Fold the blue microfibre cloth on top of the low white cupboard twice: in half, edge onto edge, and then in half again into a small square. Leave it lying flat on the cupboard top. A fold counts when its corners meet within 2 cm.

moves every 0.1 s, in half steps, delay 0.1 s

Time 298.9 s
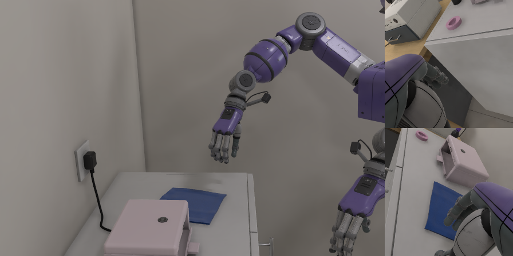C518 R518612532498600496448495415042t515519624i521575625m504576625r488576622e586537590 L579625443500600500578500563096t515512623i521394624m504394625r487393622e653620429

R424516475495476502500t500502500i500499500m500498500
R428528476495478502500t501510498i500494499m500496499
R443540481497484503500t499494501i500504500m500501500
R462546486497490503500
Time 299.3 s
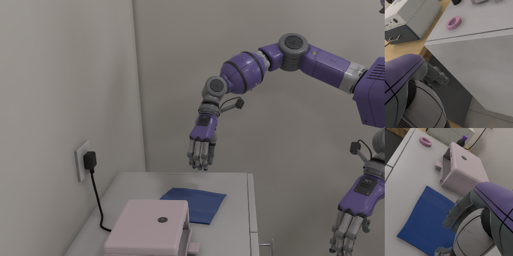C518 R504615527498600493462492408031t515525624i521570625m504572625r488574622e575548583 L579625443500600500578500563096t515512623i521394624m504394625r487393622e653620429

R482540492i500504501
R493528497
R496514498
hold
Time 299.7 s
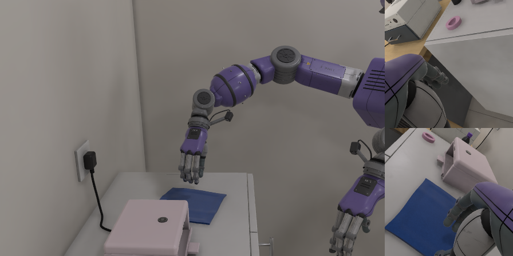C518 R499624525497600491466491406038t515521624i521573626m504573625r488574622e570556578 L579625443500600500578500563096t515512623i521394624m504394625r487393622e653620429

hold
hold
R502502501
R504514500
R507524499
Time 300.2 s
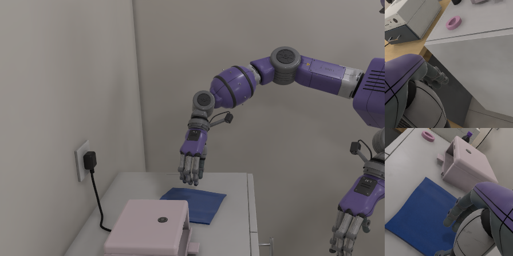C518 R499625525497600491466490406038t515521624i521573626m504573625r488574622e570556578 L579625443500600500578500563096t515512623i521394624m504394625r487393622e653620429

R509528499
R506526500
R504522500
R501518498
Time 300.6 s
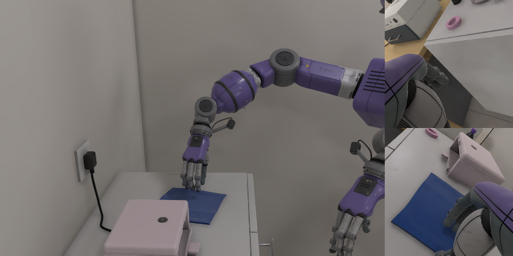C518 R500630525497600491466491406038t515521624i521573626m504573625r488574622e570558579 L579625443500600500578500563096t515512623i521394624m504394625r487393622e653620429

R500512500
R500508500
R500506500
hold
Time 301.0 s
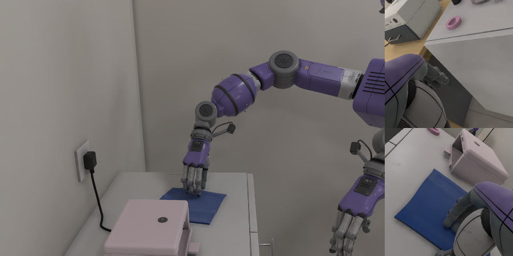C518 R500633525497600491466490406038t515521624i521573626m504573625r488574622e569559579 L579625443500600500578500563096t515512623i521394624m504394625r487393622e653620429

R500506500
hold
Rt501500500
Rt501503500i500497500m500497500r500497500
R500508500t501505499i500497499m500499500r500494500
R500506500t501509499i500495499m500499500
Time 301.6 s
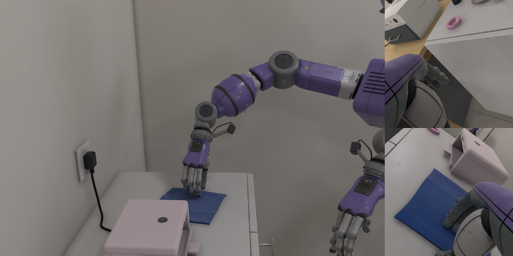C518 R500633525497600491466491406037t515520624i521572626m504572625r488572622e569559579 L579625443500600500578500563096t515512623i521394624m504394625r487393622e653620429

Rt501515497i500493498m500498499
Rt501513497i500494499m500497499r500498500
R500504500t501510498i500495499m500496499r500498500
Rt500503500i500498500m500498500r500498500
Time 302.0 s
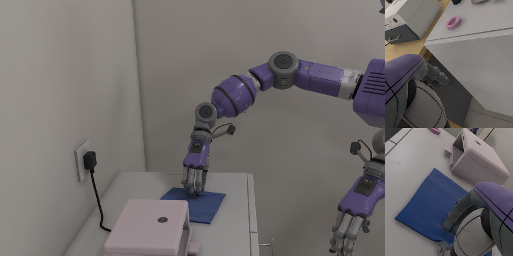C518 R500634525497600491466491406018t516534621i521565624m504570624r488567622e569559579 L579625443500600500578500563096t515512623i521394624m504394625r487393622e653620429

R500504500t500498501r500497500
R500506500t499496502i500500501r500497500
Rt499496502m500499501
Rt499495502i500501501m500500501r500498500
R499506502502500501500m500499501r500498500
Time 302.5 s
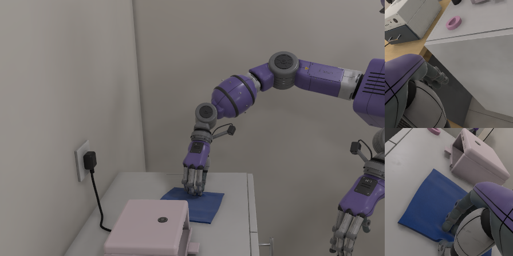C518 R500634525497600491466490406016t516535623i521564625m504567625r488563622e569560579 L579625443500600500578500563096t515512623i521394624m504394625r487393622e653620429

hold
Rt499494501i500501500r500501500
Ri500500501m500497500r500503500
Rt499499501i500499500m500499500r500499500
Rt500505499i500496499m500498499
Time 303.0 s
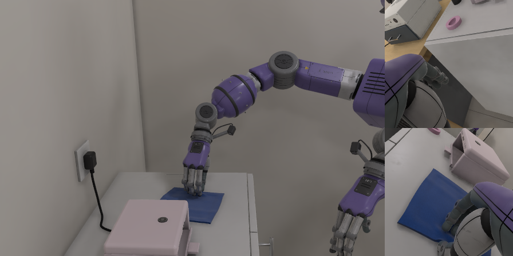C518 R500634525496600491466490406017t516533623i521564625m504566625r488563622e569559579 L579625443500600500578500563096t515512623i521394624m504394625r487393622e653620429

Rt500511498i500493498m500497499
Rt500510497r500498500
Rm500497500
Rt500504499i500496499r500498500
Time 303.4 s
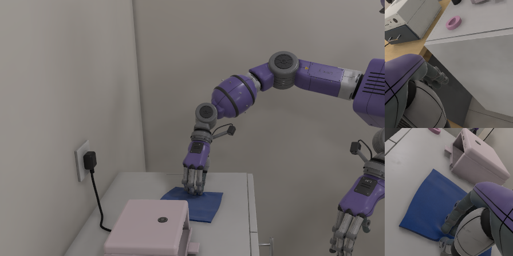C518 R500634525496600491466490406006t516541622i521560624m504563624r488561622e569559579 L579625443500600500578500563096t515512623i521394624m504394625r487393622e653620429

Rm500498500
Rt500503499
R501508503t500504499i500495499m500498500r500499500
Rr500499500
Rm500498500
Rt500504499m500498500r500498500
Rt500505498i499495498m500497499
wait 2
Ri500494499
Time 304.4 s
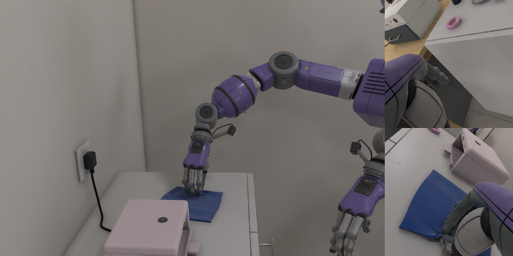C518 R500634525496600491466490406002t516543621i520559624m504560624r488557622e569560579 L579625443500600500578500563096t515512623i521394624m504394625r487393622e653620429

R500506504m500498500
R505502515501500498500
R509500525
R511500531r500499500
R510500528t501506498m500498499
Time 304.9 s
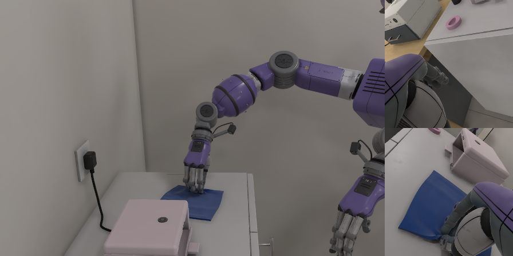C518 R501633527497600491466490406001t516543621i521558625m504560624r488557622e570559581 L579625443500600500578500563096t515512623i521394624m504394625r487393622e653620429

R510500528
R510500524503500499500i500494498
R504494512513500495500
R498488495525500491500m500498500
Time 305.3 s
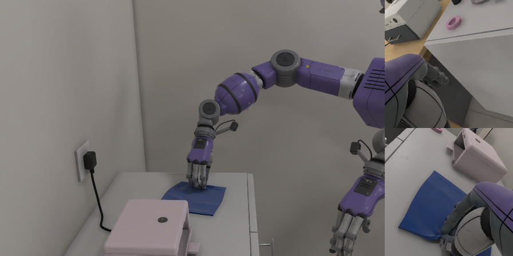C518 R503633534497600493466492406000t516543621i521558625m504559624r488556622e572558584 L579625443500600500578500563096t515512623i521394624m504394625r487393622e653620429

R492482484531500489500
R490480478531500489500
R487482473531500489500m500498499r500499500
R485484463528500490500
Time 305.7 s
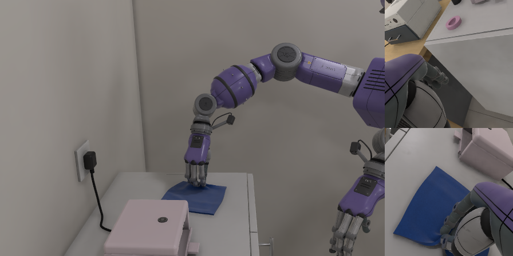C518 R502630532504599512466512407000t516545621i521555624m504558624r488556622e569552572 L579625443500600500578500563096t515512623i521394624m504394625r487393622e653620429

R482486456521498491500
R481490453513498495500
R479492452
R480496450499500502500
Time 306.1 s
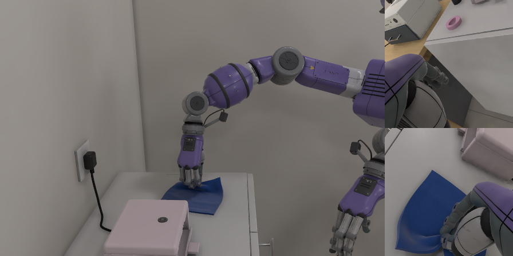C518 R498627523511595528468530410000t516545621i521555624m504558624r488555622e565554551 L579625443500600500578500563096t515512623i521394624m504394625r487393622e653620429

R481498453487498505500
R481502457475498509500t500505499
R483506467469500511500
R487508473467500512500
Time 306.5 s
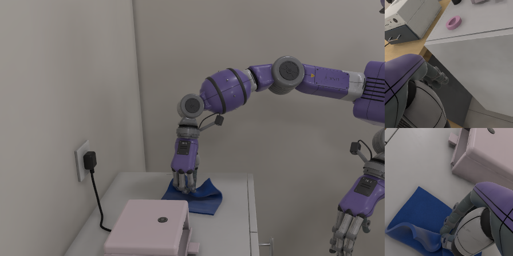C518 R494626513507598519468520407000t516545621i521555624m504558624r488555622e564558549 L579625443500600500578500563096t515512623i521394624m504394625r487393622e653620429

R491508481467500512500i499495498r500499500
R494508489472500510500t501505498m500498499
R496506494482500506500
hold
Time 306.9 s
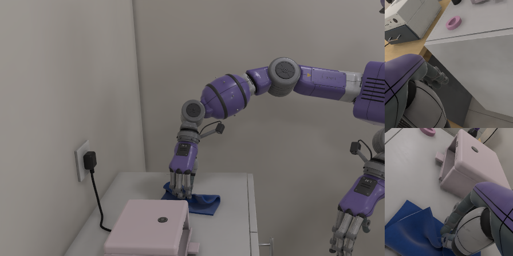C518 R492628508499600496468496405000t515546621i521555624m504558624r488554622e563561557 L579625443500600500578500563096t515512623i521394624m504394625r487393622e653620429

hold
hold
hold
hold
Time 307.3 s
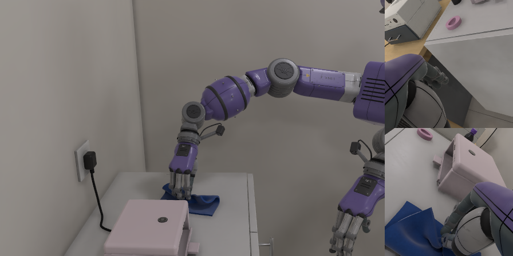C518 R492629508498600493468493406000t515546621i520555624m504558624r488554622e563561558 L579625443500600500578500563096t515512623i521394624m504394625r487393622e653620429

R497498492
R495498485m500498500
R496504488t501501499i500497499m500499500r500502500
R498508495t500493502i500502501m500501501r500505500
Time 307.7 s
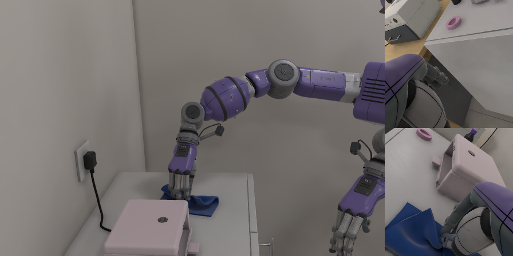C518 R491629506498600494468493406000t515545621i520555624m504557624r488554622e563562556 L579625443500600500578500563096t515512623i521394624m504394625r487393622e653620429

R498510499t500486503i501507501m500506501r500509500
R498510499t500488503i501505501m500504501r500506500
R499506497t499486501i500508500m500507500r500508500
R498502495t499493501i500502500m500501500r500502500
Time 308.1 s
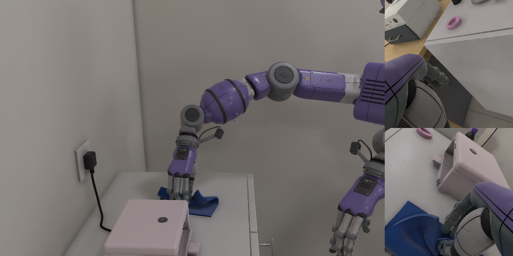C518 R491630505498600494468493406016t515532624i521562625m504563625r488563622e563564555 L579625443500600500578500563096t515512623i521394624m504394625r487393622e653620429

R496500490t500489500i500506500m500506500r500506500
R494500484t500491500
R492498482
R492496482
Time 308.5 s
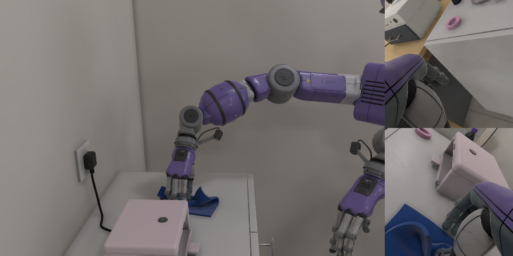C518 R490630503498600494468493406031t515522624i521567625m504568625r488568622e562565553 L579625443500600500578500563096t515512623i521394624m504394625r487393622e653620429

R495496487
Rt500501500
R500500500t500503500
Rt500505500
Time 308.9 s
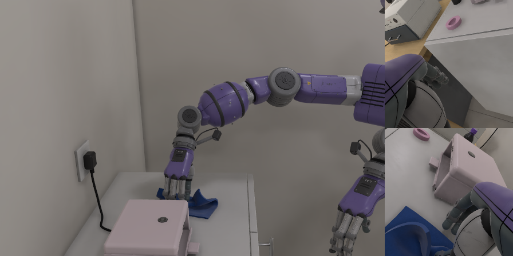C518 R489630501498600494468493406033t515520624i521568625m504569625r488569622e562566549 L579625443500600500578500563096t515512623i521394624m504394625r487393622e653620429

hold
hold
hold
hold
R499490497501500503500t500499500i500502500m500502500r500502500
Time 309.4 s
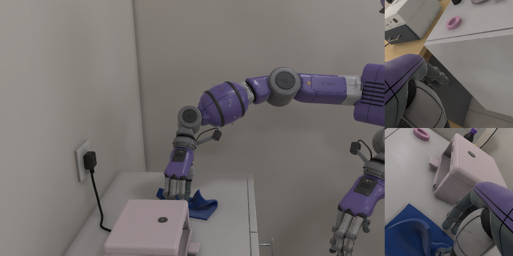C518 R489630501498600494468493406029t515525624i521568625m504569625r488569622e562566549 L579625443500600500578500563096t515512623i521394624m504394625r487393622e653620429

R499480497t500497500i500504500m500503500r500504500
R501468498495500502500i500504500m500503500
R502462501490500504500t500497500m500502500
R500462504487500505500i500502500m500502500r500502500
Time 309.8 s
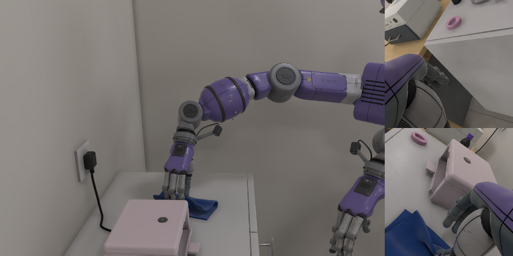C518 R489624500496599490468490406035t515522624i521572625m504572625r488573622e563562552 L579625443500600500578500563096t515512623i521394624m504394625r487393622e653620429

R502466505488500504500
R501482503491500501500
hold
hold
